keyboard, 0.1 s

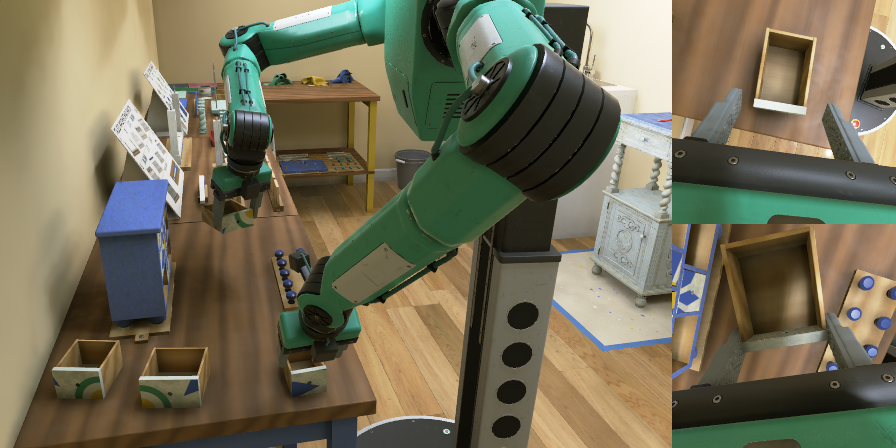R -205 456 1130, -22 94 26, 78 0 63, 74. L -35 545 772, -16 84 53, 96 0 29, 79. Base. Camera 625, 0 39 92, 100 -1 0

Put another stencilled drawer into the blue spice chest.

R> a3 r1 w4 q4 x10
